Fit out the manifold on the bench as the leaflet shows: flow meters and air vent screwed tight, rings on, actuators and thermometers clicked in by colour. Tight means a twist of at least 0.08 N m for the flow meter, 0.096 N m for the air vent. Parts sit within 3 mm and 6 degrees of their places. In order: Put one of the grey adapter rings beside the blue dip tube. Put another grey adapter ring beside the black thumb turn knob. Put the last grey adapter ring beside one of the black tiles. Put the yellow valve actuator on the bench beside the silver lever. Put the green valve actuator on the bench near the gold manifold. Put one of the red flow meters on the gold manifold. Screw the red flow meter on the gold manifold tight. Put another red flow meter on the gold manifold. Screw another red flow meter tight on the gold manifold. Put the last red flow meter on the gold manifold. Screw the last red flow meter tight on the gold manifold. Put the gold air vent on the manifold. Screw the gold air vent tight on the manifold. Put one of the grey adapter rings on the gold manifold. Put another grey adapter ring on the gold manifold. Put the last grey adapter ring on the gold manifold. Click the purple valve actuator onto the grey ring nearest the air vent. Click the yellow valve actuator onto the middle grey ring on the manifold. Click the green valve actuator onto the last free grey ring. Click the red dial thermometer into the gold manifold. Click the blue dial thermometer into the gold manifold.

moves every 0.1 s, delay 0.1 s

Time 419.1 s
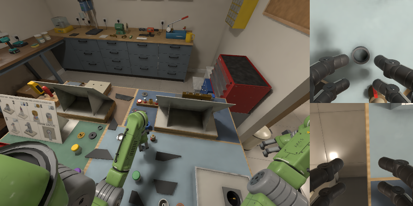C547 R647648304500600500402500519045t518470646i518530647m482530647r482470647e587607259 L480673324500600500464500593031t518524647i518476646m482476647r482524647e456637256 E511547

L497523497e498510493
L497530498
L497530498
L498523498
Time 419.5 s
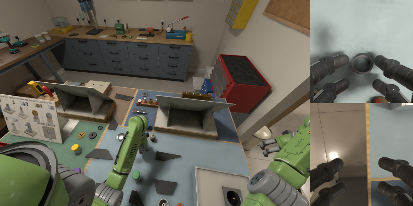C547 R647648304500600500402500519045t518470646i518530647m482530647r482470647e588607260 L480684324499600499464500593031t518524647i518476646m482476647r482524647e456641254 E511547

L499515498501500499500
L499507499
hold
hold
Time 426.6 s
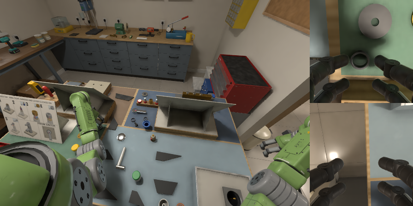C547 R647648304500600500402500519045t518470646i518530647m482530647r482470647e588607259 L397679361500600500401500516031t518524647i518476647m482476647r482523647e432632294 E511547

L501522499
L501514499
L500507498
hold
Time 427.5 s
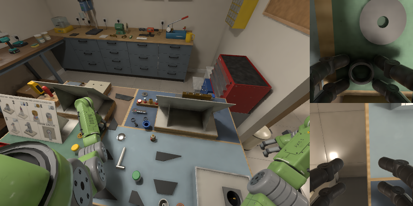C547 R647648304500600500402500519045t518470646i518530647m482530647r482470647e588607259 L397687361500600501401500516030t518522647i518477647m482477647r482523647e432634293 E511547

Lt500498499i500502499m500503499r500498499
L500502499t500495498i500508497m500508497r500492497
Lt500493497i500510496m500512496r500489496
L500498499t500491497i500513496m500513496r500487496
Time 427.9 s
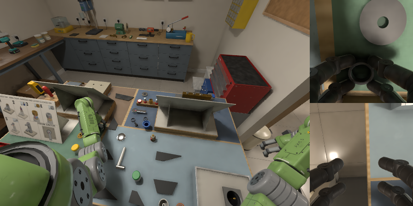C547 R647648304500600500402500519045t518470646i518530647m482530647r482470647e588607259 L397687361500600500401500516014t518515645i518485645m482485645r482515645e432634293 E511547

L500485498i500510497m500510497r500490497
L500469499m500510496
L501455499
L506449499500501500500
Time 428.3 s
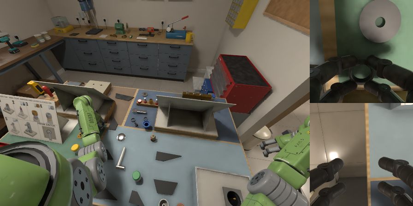C547 R647648304500600500402500519045t518470646i518530647m482530647r482470647e588607259 L398680361500600501401500516010t519513645i518488645m482487645r482512645e432632294 E511547

L523462499499507500500
L541481501499513500500
L549495512499517500500
L549498525499518499500
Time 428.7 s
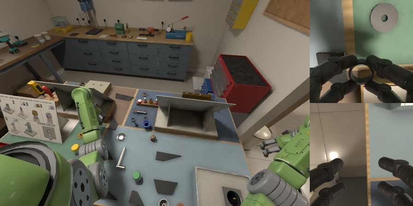C547 R647648304500600500402500519045t518470646i518530647m482530647r482470647e588607259 L409667362499600501404499527010t519513645i518487645m482487645r482513646e438630295 E511547

L546499534499518499500
L541500538500518499500i500510496m500509497
L530500543501518500500
L518503545501517500500
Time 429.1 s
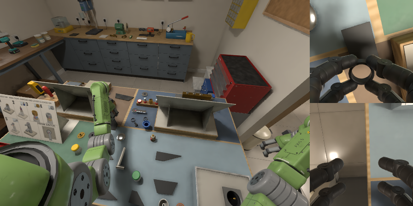C547 R647648304500600500402500519045t518470646i518530647m482530647r482470647e588607259 L426667376500600499414500551010t519513645i518487645m482487646r482513646e443624306 E511547

L508520534501512499500
L502538519
L500543506
L499534501502500500500
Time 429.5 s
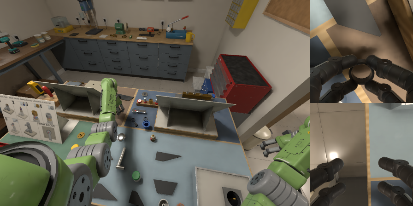C547 R647648303500600500402500519045t518470646i518530647m482530647r482470647e587607259 L430678389500600498422501563010t519513645i518487645m482488646r482513646e443619314 E511547

L499524498
L499516498
L499508498
hold
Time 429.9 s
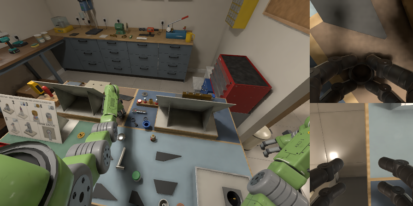C547 R647648303500600500402500519045t518470646i518530647m482530647r482470647e588607259 L430687389500600499422501563010t519513645i518487645m482488646r482513646e443620313 E511547

L499500499501500500500
Lt499494498i501511495r501491496
Lt499495499i501508497m501506498r501493498
Lt500498499i500503499m500502499r500498499
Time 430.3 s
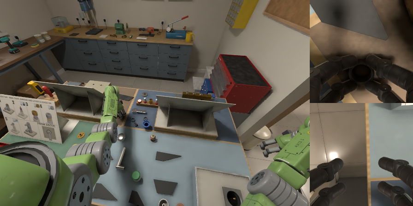C547 R647648303500600500402500519045t518470646i518530647m482530647r482470647e588607259 L430687389500600500422500563010t519513645i518487645m482488646r482513646e443621313 E511547

Lt500501500i500499500m500499500r500501500
Lt500502500i500499500m500499500r500501500
Lt500502500i500498500m500498500r500502500
Lt500503500i500498500m500497500r500502500
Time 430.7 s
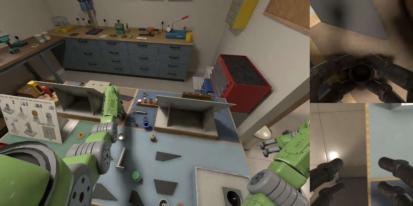C547 R647648303500600500402500519045t518470646i518530647m482530647r482470647e588607259 L430687389500600500422500563014t519515646i518485646m482486646r482514646e443621313 E511547

Lt500507500i500494500m500492500r500507500
Lt499510501i500491501m500489501r500510501
Lt499510501i500490501m500489501r500511501
Lt499508501m500491501r500510501
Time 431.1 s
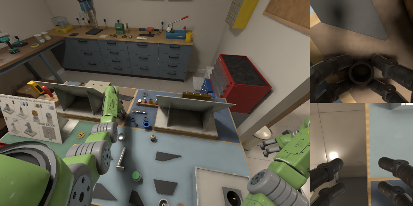C547 R647648304500600500402500519045t518470646i518530647m482530647r482470647e588607259 L430687389500600500422500563029t518523646i518478646m482478646r482522646e443621313 E511547

L499498499t500506501i500495501m500493501r500508501
L499486499t500501501i500498501m500497501r500503501
L499471498t500493499i500510498m500510498r500490498
L498457493t500480493i500526490m500528490r500472490
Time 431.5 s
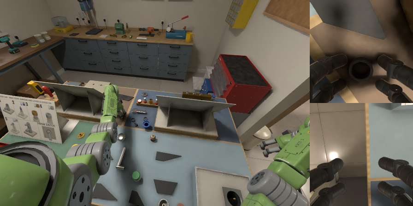C547 R647648303500600500402500519045t518470646i518530647m482530647r482470647e588607259 L430682389500600500422500563035t518526647i518475647m482474647r482526647e443621312 E511547

L495452486500499500500t500498500i500501500m500502500r500498500
L491460475500492500500m500494502r500506502
L487475465499486500500
L482490456498482500500
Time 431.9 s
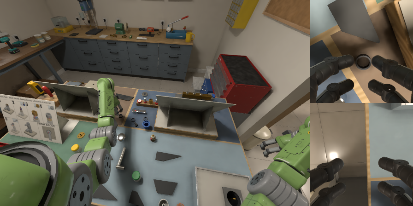C547 R647648303500600500402500519045t518470646i518530647m482530647r482470647e587607259 L427666380500600502416499555029t518523647i518478646m482478646r482522646e442624306 E511547

L478497452498481499500
L473500451499480499500
L469500453499480500500
L464500455498481500500
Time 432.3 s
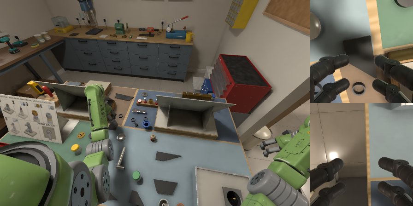C547 R647648304500600500402500519045t518470646i518530647m482530647r482470647e588607259 L417665361500600502405499530032t518524647i518476647m482476647r482524646e440631292 E511547

L461500458498481500500
L459500459499481500500
L458499460499481500500
L457499460499481500500
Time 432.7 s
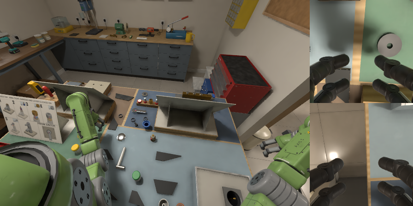C547 R647648304500600500402500519045t518470646i518530647m482530647r482470647e588607259 L401665344500600501400500504032t518524647i518476647m482476647r482524646e436631282 E511547

L458499460499481500500
L458499460499481500500
L459499461499481500500
L463499465499483500500
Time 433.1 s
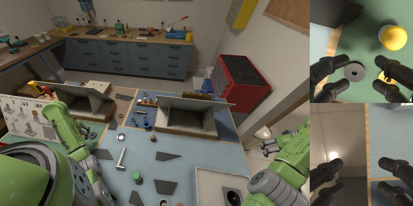C547 R647648304500600500402500519045t518470646i518530647m482530647r482470647e588607260 L384665328501600500403501477032t518524647i518476647m482476647r482524646e432630275 E511547

L469498471499486501500
L482499483499492501500
L494500493
hold
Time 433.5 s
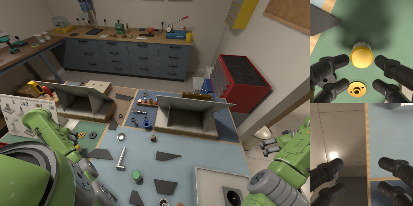C547 R647648304500600500402500519045t518470646i518530647m482530647r482470647e588607260 L376665320500600500407500464032t518524647i518476647m482476647r482524646e429630273 E511547

hold
hold
hold
L500511499t500505500i500494500m500495500r500505500e503504498
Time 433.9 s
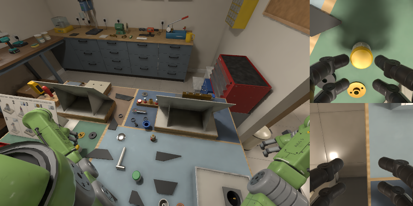C547 R647648304500600500402500519045t518470646i518530647m482530647r482470647e588607259 L376664320500600499407500465032t518524647i518476647m482476647r482524647e429630273 E511547

Re500499500 L500524499501500500500t500506500i500493500m500493500r500507500e504510496
L500531499m500494500
L499529500
L500522500
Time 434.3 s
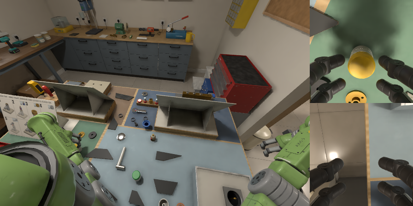C547 R647647304500600500402500519045t518470646i518530647m482530647r482470647e588606260 L375675321500600500406500465044t518530647i518470647m482470647r482530647e431634272 E511547

L500515499
L500506499
L500502498
hold
